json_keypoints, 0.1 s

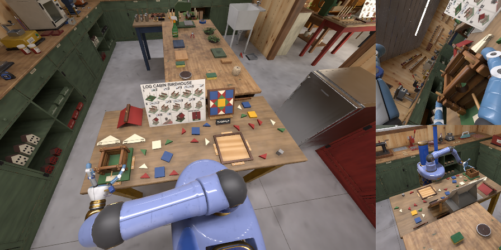R 259 533 134, 99 0 15, 15 0 -99, 142, tips 0 -103 131, 79 48 139, -81 49 138. Base. Head -8 55. Camera 11 140 769, 57 -8 -82, -14 -99 0
{"arm": {"points": [140.4, 533.2, 116.2, 247.1, 533.7, 214.1, 271.1, 533.1, 53.8], "thumb": [0.0, -103.5, 131.3], "index": [79.3, 47.7, 139.1], "middle": [-81.1, 48.8, 138.2]}, "base": [0.0, 0.0, 0.000], "head": [-0.140, 0.961]}

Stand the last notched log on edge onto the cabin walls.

{"arm": {"points": [139.3, 533.7, 114.0, 246.5, 534.7, 211.3, 269.6, 533.6, 50.9], "thumb": [0.0, -103.8, 131.8], "index": [67.3, 54.7, 141.1], "middle": [-70.1, 55.8, 140.2]}, "head": [-0.141, 0.960]}
